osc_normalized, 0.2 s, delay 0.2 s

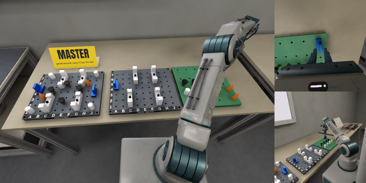R 614 -397 103, 1 0 -100, 5 -100 0, 23. Base. Head -1 54. Camera -4 149 645, 58 -1 -81, -1 -100 0

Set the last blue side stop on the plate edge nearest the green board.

[-0.001, -0.001, -0.101, 0.000, 0.000, 0.000, 0.59, 0.000, 0.000, 0.000, 0.000, 0.000]
